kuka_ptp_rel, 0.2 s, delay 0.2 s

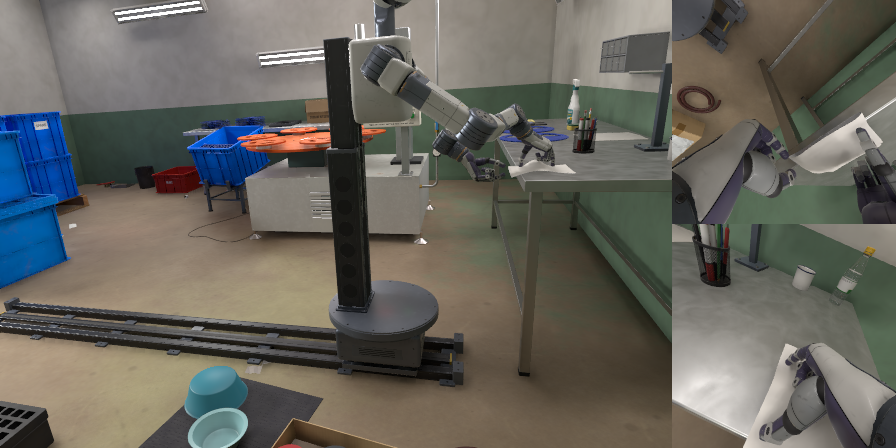R joints 53 6 -75 81 21 -66 81, 578 124 812, 0 30 -95, 100 0 0, 66, tips 16 -9 122, 16 100 125, 6 44 74, -10 40 67, -21 39 60. L joints 44 24 -101 117 -14 -87 -84, 444 11 813, 99 -15 1, 0 4 100, 7, tips 15 -31 124, 16 -63 125, 6 -43 74, -10 -40 66, -22 -39 59. Torso joints 687. Base. Camera 302 -1618 1146, -27 91 -30, 96 26 -7

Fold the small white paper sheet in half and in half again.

R: GRIP(50.6)
L: PTP_REL {A1 -0.08, A2 0.24, A3 0.16, A4 0.12, A5 0.05, A6 0.51, A7 0.37}
L: GRIP(8.6)
L: SET_thumb({thumb_x -0.3, thumb_y 1.5, thumb_z -0.2})
L: SET_index({index_x -0.9, index_y -1.6, index_z -0.1})
